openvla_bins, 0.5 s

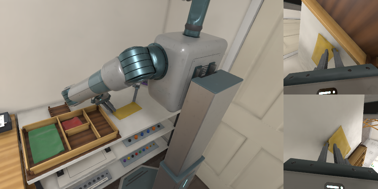R -70 56 1399, -23 97 -7, 5 -6 -100, 21. L -232 131 1262, 51 70 50, -86 38 34, 20. Base. Camera 855, 12 -82 -56

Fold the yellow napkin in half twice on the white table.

131 114 138 128 128 128 44 112 120 125 127 128 128 50 128 128 128
